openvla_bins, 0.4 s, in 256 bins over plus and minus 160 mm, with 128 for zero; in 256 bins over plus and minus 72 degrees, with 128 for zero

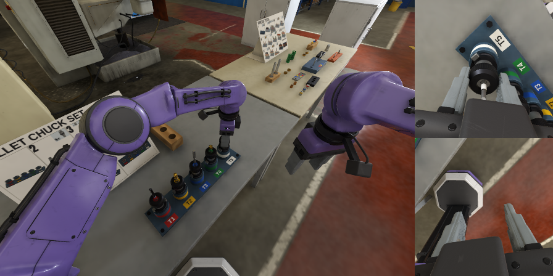R 247 71 426, 0 66 76, 98 -15 13, 59. L 69 4 656, -1 66 75, -10 75 -66, 42. Base. Head 0 49. Camera 1470, 0 -66 -75

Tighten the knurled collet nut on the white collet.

128 128 128 128 128 128 161 128 128 128 128 168 174 103 128 128 128 128 128
